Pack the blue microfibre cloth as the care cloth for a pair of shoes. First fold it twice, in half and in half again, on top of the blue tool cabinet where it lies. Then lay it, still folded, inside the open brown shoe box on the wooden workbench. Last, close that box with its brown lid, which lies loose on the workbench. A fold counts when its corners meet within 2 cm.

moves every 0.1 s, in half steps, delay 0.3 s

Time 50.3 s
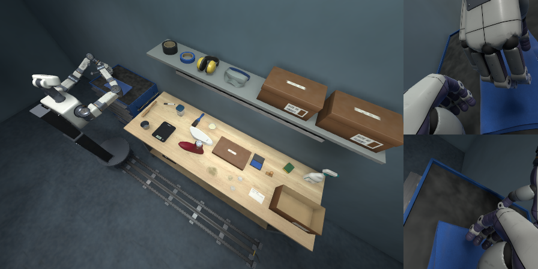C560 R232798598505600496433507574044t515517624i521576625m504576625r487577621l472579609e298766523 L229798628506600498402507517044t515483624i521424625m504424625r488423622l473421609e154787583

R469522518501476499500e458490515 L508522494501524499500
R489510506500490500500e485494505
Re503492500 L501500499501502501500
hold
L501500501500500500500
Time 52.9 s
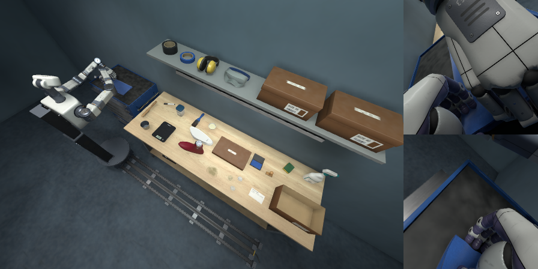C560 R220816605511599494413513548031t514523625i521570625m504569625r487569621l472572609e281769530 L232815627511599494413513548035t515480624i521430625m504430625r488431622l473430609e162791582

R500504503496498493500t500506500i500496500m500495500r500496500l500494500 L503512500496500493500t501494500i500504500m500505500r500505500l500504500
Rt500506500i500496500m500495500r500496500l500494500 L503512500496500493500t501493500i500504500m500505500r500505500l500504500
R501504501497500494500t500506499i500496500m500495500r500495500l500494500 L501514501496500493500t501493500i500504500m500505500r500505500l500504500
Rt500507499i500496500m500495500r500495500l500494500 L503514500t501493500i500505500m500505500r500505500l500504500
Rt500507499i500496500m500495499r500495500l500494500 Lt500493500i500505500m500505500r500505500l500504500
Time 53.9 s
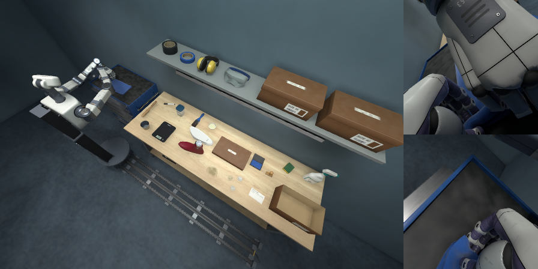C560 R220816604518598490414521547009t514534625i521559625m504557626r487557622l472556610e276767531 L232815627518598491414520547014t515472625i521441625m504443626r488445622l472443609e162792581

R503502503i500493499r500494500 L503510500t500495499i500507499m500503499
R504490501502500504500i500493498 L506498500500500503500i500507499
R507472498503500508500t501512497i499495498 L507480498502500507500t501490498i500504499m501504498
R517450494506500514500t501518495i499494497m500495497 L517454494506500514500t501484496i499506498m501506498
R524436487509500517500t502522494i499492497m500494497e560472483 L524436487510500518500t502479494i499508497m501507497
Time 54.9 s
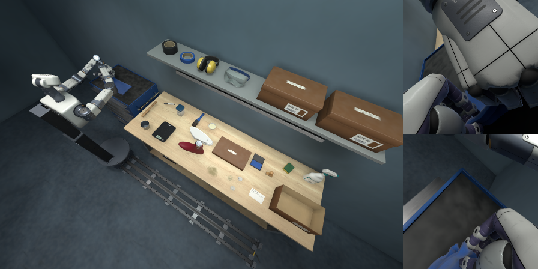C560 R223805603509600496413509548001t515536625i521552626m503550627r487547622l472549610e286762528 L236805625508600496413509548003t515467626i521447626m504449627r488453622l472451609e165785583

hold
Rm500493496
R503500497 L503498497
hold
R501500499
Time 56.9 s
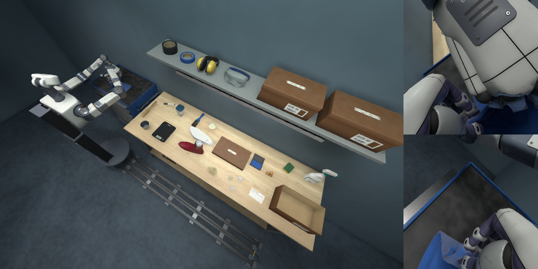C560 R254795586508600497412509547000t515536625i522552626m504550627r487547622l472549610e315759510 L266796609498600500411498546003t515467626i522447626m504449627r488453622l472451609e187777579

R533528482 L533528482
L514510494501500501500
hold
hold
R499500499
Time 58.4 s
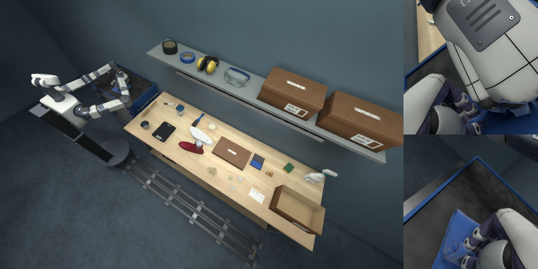C560 R270807577494600503411493546000t515536625i522552626m504550627r487547622l472549610e328772494 L282808600485599507412484545003t515466626i522447626m504449627r488453622l472451609e202776572

hold
hold
R497500500500500500500 L499500501
hold
hold
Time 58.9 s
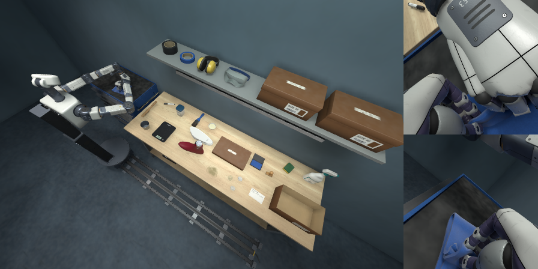C560 R271810576473595514415470544000t515537625i522552626m504550627r487547622l472549610e332782486 L285810599472595514415469543003t515467626i522447626m504449627r488453622l472451609e208769568

Rt501512496i498495498m500498498r500505500l499504501 Lt501485495i499504498m500502498r499495501l499495501
Rt500496499i499510501m499513500r499513501l498516501 Lt500501498i500488501m499488500r499483501l498484502
Rt500483499i499521499m500522499r499524501l499524501 Lt500514499i499480500m500479500r499474500l499477501
Rt500480499i500521499m500523498r500521500l501524499 Lt499518499i499479499m500475500r500479500l501477499
Rt500482499i500517498m501516498r501514499l502514499 Lt499517500i499485498m501484499r501490499
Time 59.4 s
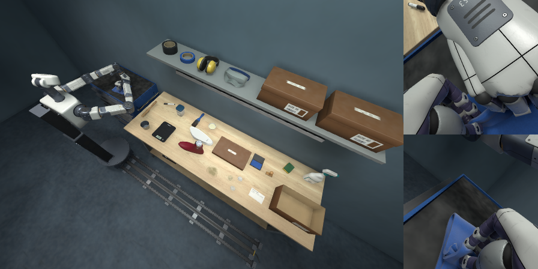C560 R271810576473595514415469544000t515537625i522552626m504550627r487547622l472549610e332782486 L285810599472595514415469543003t515467626i522447626m504449627r488453622l472451609e208769568

Rt500492500i500507499r501509499l502507498 Lt500507500i500493499m500493499r501493499l502492499
Rt500498500i500502500r501505499l501503499 Lt500502500
hold
Lr500499500
Li500501500
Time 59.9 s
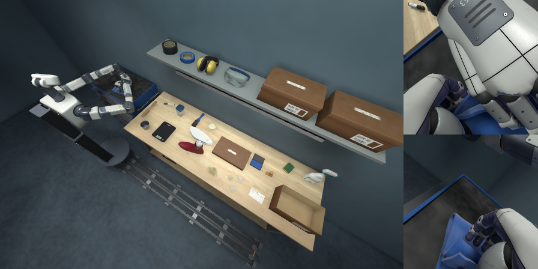C560 R271810576473595514415469544044t515517624i521576625m504576625r487574622l472577610e332782486 L285810599472595514415469543044t515483624i521424625m504423626r487427622l472423609e209769568

hold
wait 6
R500502503 L499502501
R499502504 L500504503
L500504503
hold
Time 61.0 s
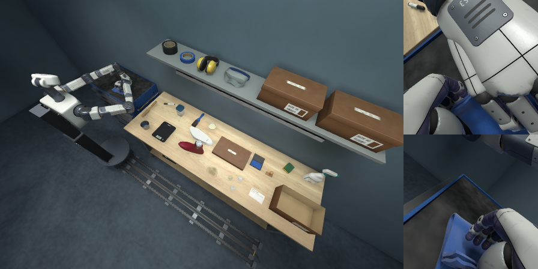C560 R271810576473595514415470544044t515517624i521576626m504577625r488577621l472579609e332782486 L285810599472595514415469543044t515483624i521424625m504423626r488423622l473421609e209769568

hold
hold
hold
R518498490497500494500 L515498493496500493500
R536496482495500487500 L531496485493500487500e507492493
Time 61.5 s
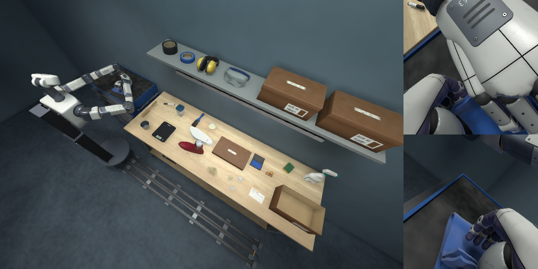C560 R271810577473595514415470544044t515517624i521576626m504577625r488577621l472579609e331782486 L285810599472595514415469543044t515483624i521424625m504423626r488423622l473421609e209769568

R547492476493500485500 L540494478491500483500e511490494
R547488476491500483500 L538486481491500483500e507484496
R542468479490500479500e510452496 L521462490491500480500e485484516
R535444484488500478500e504462498 L497434503491500478500e460474531
R528434485490500479500e503444506 L462426519490500479500e432476548
R524444487491500483500e502448504 L437436531491500483500e419482550
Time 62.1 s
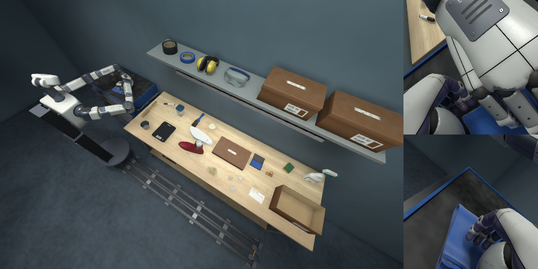C560 R279809573482598510413479545044t515517624i521576626m504577625r488577621l472579609e334778483 L292809595482598509413480545044t515483624i521424625m504423626r488423622l473421609e211767566

R527450487494500486500 L420446540493500487500
R525462488494500489500 L422456539493500490500
R518476492 L447474527496500493500
L478490512
R501500499
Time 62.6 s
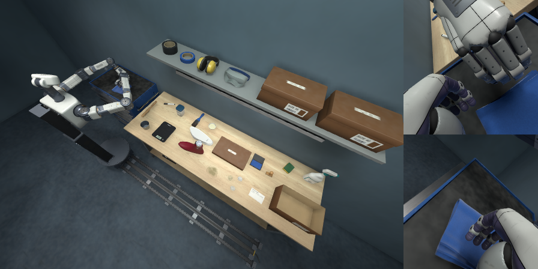C560 R287796568498600502411497546044t515517624i521576626m504577625r488577621l472579609e335766484 L283794600497600502411497546044t515483624i521424625m504423626r488423622l473421609e195762576

hold
hold
hold
hold
R499500501
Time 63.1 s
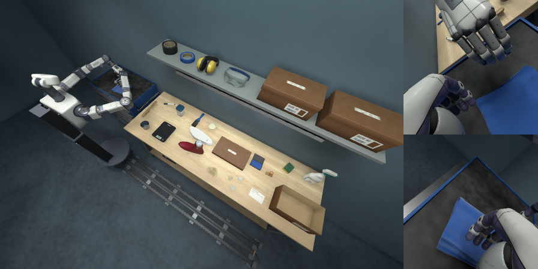C560 R290793567500600500411500546044t515517624i521576626m504577625r488577621l472579609e335764483 L276790603500600500411500546044t515483624i521424625m504423626r488423622l473421609e188763579

L500500500
hold
hold
R531492479500506500500t500494501i500506500m500506501r500506500l500506500 L501506479497498497500t500506500i500494500m500494500r500494500l500494500
R561484459500512500500t500482501i500518500m500518501r500518500l500517498 L503512456496498493500t500510500i500490500m500490500r500490500l500490500
R583478444500516500500t500474500i500525500m500526501r500527501l500524493 L504516440494496489500t500509500
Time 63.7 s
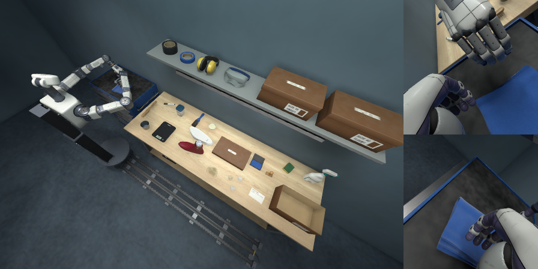C560 R290793567500600500411500546044t515517624i521576626m504577625r488577621l472579609e335764484 L276790603500600500411500546044t515483624i521424625m504423626r488423622l473421609e188763579

R582478443499516501500t500477498i500520499m500523499r500524500l500518493e524492426 L505514439495496487500
R581478444499516501500e519490430 L503518442494496489500
R578480447500516500500i500505498e516490427 L501520446494498489500
R578480444500514500500 L504526449494498489500
R578478441500514500500i500506498 L507532452494500489500
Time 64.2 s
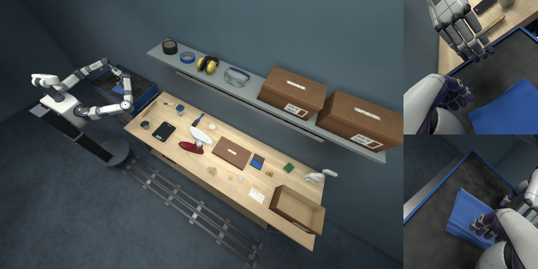C560 R304789558500600500416500554093t515493624i521601626m504601626r488602623l473600605e339764471 L277793593507600497410507544063t515492624i521414625m504414626r488414622l472411609e180769582

R576480440497512500500 L509544453493500490500
R571480443499510499500 L509544459494500489500
R546488463499506499500 L506530476
R519494485500504500500 L503512491
L500502500
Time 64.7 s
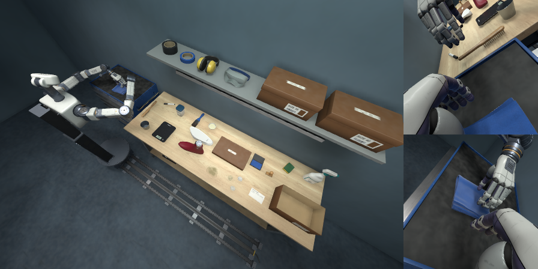C560 R323784544500600500423500564096t515488623i521602625m504606625r488607622l473602604e342762454 L279800580516598493411517542064t515493624i521414625m504414626r488413622l472411609e174778582

R499500501
hold
hold
hold
hold
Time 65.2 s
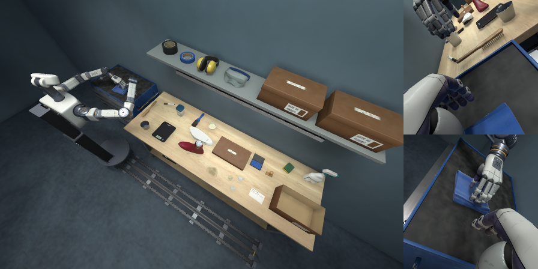C560 R329782539500600500426500567096t515488623i521603625m504606625r488607622l473602604e342762450 L280804577519598491411521541064t515493624i521414625m504414626r488413622l472411609e172782582

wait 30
L499518499
L497536500
L500538500
L504524501
L508512500
L508506500
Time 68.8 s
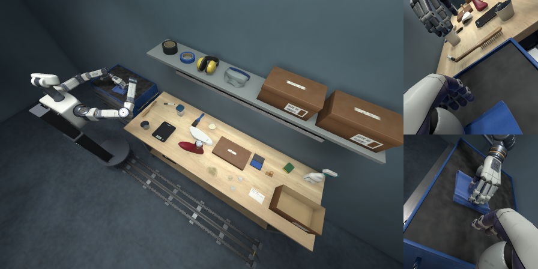C560 R328782539500600500426500567096t515488623i521603625m504606625r488607622l473602604e342762450 L279807577519598491411521542064t515493624i521414625m504414626r488413622l472411609e172784582

L511502500
L510502501
L507502501
Lt500499500
hold
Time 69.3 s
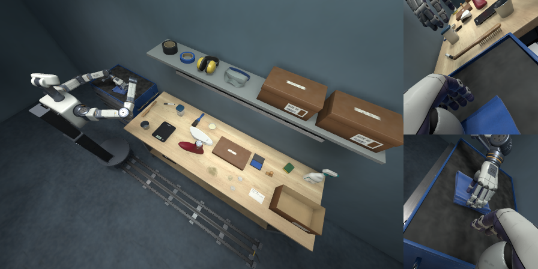C560 R328782539500600500426500567096t515488623i521603625m504606625r488607622l473602604e342762450 L281811577519598491411521542064t515493624i521414625m504414626r488413622l472411609e173785581

hold
hold
hold
L503500500
hold
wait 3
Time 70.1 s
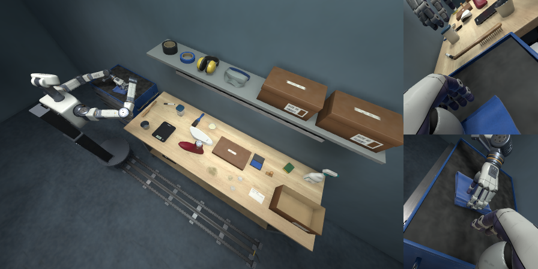C560 R328782539500600500426500567096t515488623i521603625m504606625r488607622l473602604e342762450 L282811577519598491411521541064t515493624i521414625m504414626r488413622l472411609e174785581

hold
hold
hold
hold
hold
Lt500499501
hold
hold
hold
hold
hold
Lt500499499
hold
hold
hold
hold
hold
Lt500501500
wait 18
Lt500500501
hold
hold
hold
hold
hold
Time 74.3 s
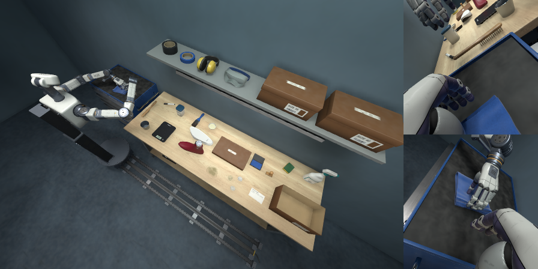C560 R328782539500600500426500567096t515488623i521603625m504606625r488607622l473602604e342762450 L282811577519598491411521542063t515493625i521414625m504414626r488413622l472411609e175785581

Lt500500499
L499494499499500501500t500493499i500505500m500505500r500505500l500503500e500486506
Re500496500 L497482497502498504500e499478507
L497478492505496513500t500496500i500505500m500505500r500505500l500503500
L502488480509492522500t500499500i500501500m500501500r500506500l500507500
L505506477512488528500t500494500i500503500m500502500r500506500l500507500
L507516481511488524500t500498500i500501500r500505500l500506500
L504520487506492517500t500493499i500505499m500503499r500499500l500499500
